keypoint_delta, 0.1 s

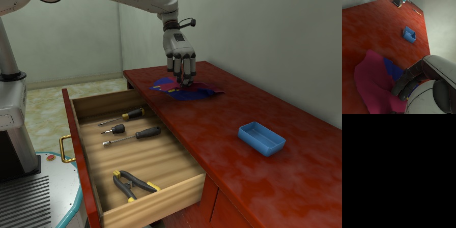R 64 328 795, 2 100 -4, 37 -4 -93, 32, tips 20 38 177, 34 92 178, 9 92 178, -14 57 94, -31 56 85. Camera 1111, 3 52 85, 100 -5 0

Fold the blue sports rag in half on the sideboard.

R503504493494500512504499489t502490500i500507500m500507500l500500500
